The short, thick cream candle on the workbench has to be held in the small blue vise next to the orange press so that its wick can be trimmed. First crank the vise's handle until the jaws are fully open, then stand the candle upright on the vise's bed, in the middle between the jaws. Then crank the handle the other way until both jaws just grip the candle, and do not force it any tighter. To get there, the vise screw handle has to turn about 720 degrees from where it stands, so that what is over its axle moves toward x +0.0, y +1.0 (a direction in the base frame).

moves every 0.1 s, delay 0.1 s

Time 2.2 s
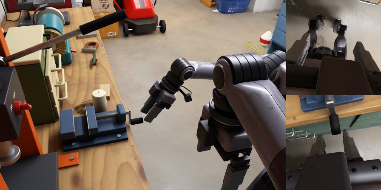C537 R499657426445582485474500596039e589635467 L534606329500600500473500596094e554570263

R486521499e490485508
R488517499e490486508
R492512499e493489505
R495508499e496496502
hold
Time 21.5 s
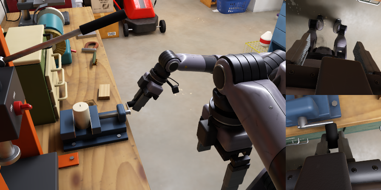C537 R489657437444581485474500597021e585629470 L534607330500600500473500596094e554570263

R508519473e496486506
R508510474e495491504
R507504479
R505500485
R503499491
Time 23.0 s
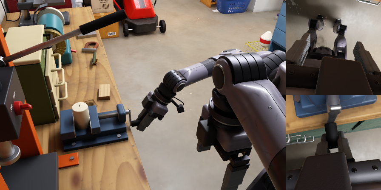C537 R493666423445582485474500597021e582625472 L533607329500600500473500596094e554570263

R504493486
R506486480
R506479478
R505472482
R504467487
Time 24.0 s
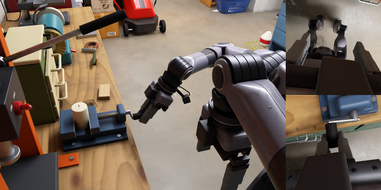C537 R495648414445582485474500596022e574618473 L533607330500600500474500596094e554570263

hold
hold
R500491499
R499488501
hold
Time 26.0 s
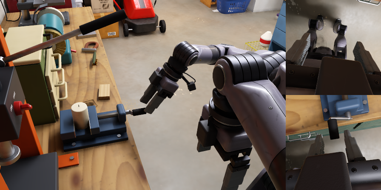C537 R500636416445582485474501597045e575620473 L534607329500600500473500596094e554570263

R514466503
R507480502
hold
hold
R500500500
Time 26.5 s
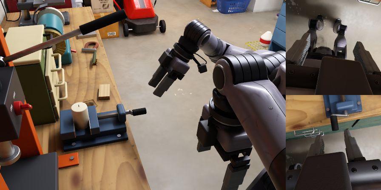C537 R506622418445582485474500596045e573617473 L534607329500600500473500596094e554570263

hold
hold
hold
hold
hold
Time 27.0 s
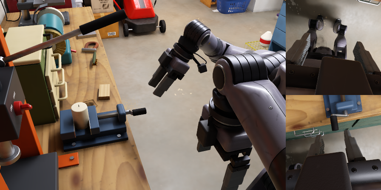C537 R506622418445582485474500596045e573617473 L534607329500600500473500596094e554570263

hold
hold
hold
hold
hold
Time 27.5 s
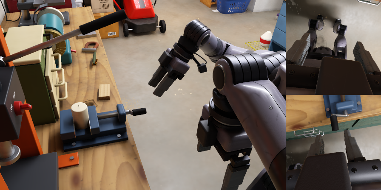C537 R506622418445582485474500596045e573617473 L534607329500600500473500596094e554570263

done
